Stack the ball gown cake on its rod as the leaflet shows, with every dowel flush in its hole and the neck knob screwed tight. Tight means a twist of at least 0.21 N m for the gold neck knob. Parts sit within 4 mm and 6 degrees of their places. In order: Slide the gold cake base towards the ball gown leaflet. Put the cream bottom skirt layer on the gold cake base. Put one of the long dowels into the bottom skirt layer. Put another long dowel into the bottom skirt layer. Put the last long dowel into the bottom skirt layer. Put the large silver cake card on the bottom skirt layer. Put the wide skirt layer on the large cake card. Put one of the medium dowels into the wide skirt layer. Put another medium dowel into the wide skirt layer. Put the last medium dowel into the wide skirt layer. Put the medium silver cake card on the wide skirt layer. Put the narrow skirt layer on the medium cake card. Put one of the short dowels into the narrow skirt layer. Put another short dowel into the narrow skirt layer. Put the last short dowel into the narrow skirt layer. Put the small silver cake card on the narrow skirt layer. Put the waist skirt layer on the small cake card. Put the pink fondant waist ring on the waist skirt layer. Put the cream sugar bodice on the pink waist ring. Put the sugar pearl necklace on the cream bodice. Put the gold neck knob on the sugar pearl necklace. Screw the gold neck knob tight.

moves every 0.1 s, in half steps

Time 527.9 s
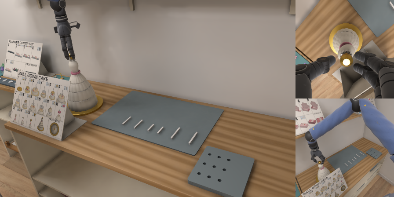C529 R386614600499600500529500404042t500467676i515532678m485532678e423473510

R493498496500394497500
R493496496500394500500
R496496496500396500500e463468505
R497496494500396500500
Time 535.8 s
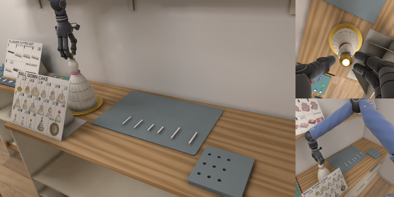C529 R386615600500600500486500401042t500467676i515531678m485532678e423474510

R492498497500396500500e467468507
R493498496500396500500e463466508
R494496497501396499500e463468508
R496496496501396499500
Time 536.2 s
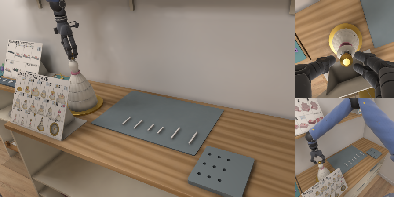C529 R385615600500600500561500420042t500467676i515531678m485532678e415465511

R494496494500396500500
R497498494500396500500e457470508
R497498494500396500500
R496496496501396499500
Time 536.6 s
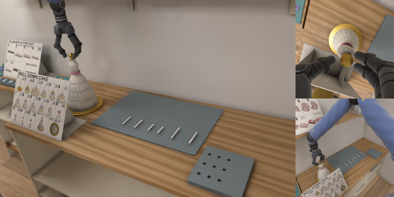C529 R385615599499600500599501486042t500467676i515531678m485532678e406458512

R497496497501416499500
R497496497500458500500
R497498497
R499498499500500500500
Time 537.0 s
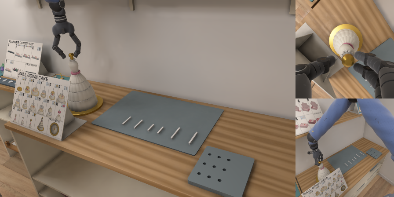C529 R385615598499600500597501525042t500467676i515531678m485532678e401455512

R499498499
Rt500507500i500492500m500493500
R494498500t500511500i500488500m500488500e508514506
R494500500t500511500i500488500m500488500e513516504
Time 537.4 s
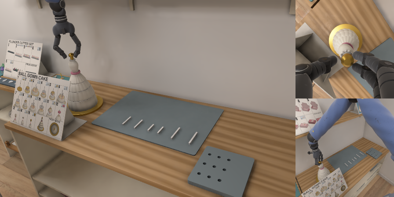C529 R385615598499600500597501525031t500473676i515526679m485526678e402455512

Rt500500499i500498499m500500499e510514504
Rt500505497i500492496m500497497
Rt500516492i500484493m500489494
Rt500525488i500477490m500481492
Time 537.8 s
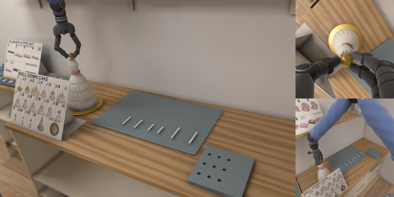C529 R385615598499600500597501524019t500480674i515524678m485521676e403456512

Rt500521490m500483494
R494494500500520500500t500522490i500475491m500482494
R493494501500560500500
R494494503500592500500t500522490
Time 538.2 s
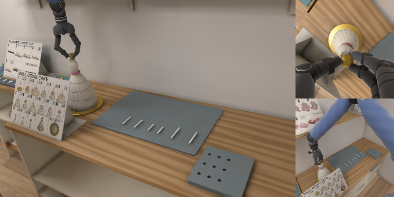C529 R385615599500600500600500505017t500482673i515524678m485519676e406458512

R494496503501606501500m500482493
R496496504501608501500e545542501
R497496503499606501500
R497496503499606501500
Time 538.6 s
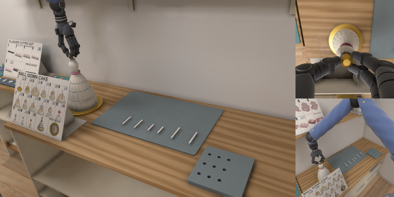C529 R385615599500600500574500433017t500481674i515523678m485518676e415465511

R499496501501606501500
R500496500501606501500e537544498
R500496500500606500500
R500496500500604500500
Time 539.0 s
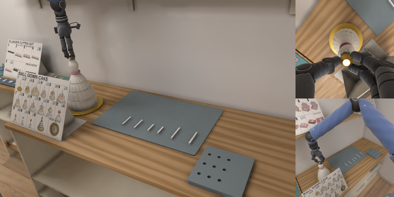C529 R386615600500600500504500400017t500481674i515522678m485518676e423474510

R500496497500604500500e533544499
R500496497500602503500
R501496496500600503500e527542499
R500496494500600500500
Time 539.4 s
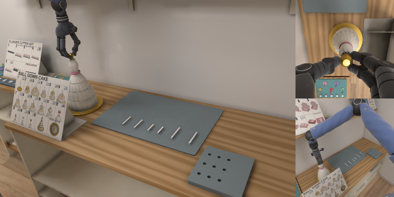C529 R387615600499600500434500425017t500480674i515522678m485518676e430482509

R499496493500600500500t500524488m500484494
R499496493500600500500e521540499
R497496491499600501500
R496496490499600501500e517536500
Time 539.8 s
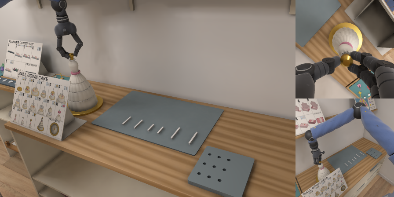C529 R387615600500600500400500490017t500480674i515522678m485518676e435490508

R496496490500600500500e517536500
R493496490500598500500e514532500
R492494491499598501500e514534500
R492496491499596501500e513536502
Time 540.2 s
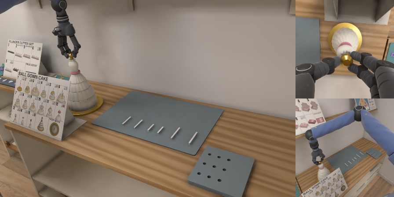C529 R388615599500600500415500553017t500481674i515522678m485518676e438496508

R490496493500596500500e511532500
R489494494500596500500e508532503
R489494494500594500500e508534503
R489494497500594503500e506534506
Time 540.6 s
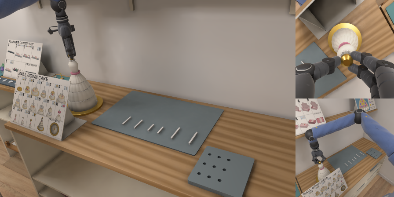C529 R387615598500600500480500598017t500481674i515522678m485518676e441503508

R487494498500596503500e506530503
R487494498500592500500e503528506
R489494500500560500500e500518506
R490494498500522500500
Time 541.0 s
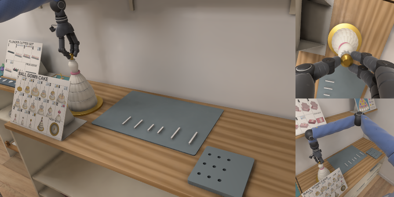C529 R387615598500600500540500592017t500481674i515522678m485518676e442507508

hold
R492494500
Rt500519492i500480493m500486495
Rt500507497i500492497m500495498
Rt500499500i500501500m500501500
Rt500498500i500502500m500502500
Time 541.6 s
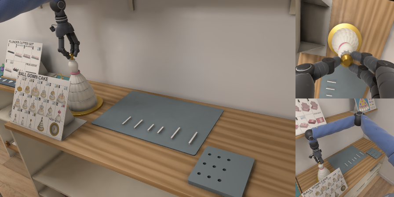C529 R386615598500600500541500591020t500480674i515524678m485520677e442507508

Rt500497500i500502500m500503500
Rt500496500i500503500m500503500
Rt500492501i500507499m500508500
Rt500492502i500506500m500510501
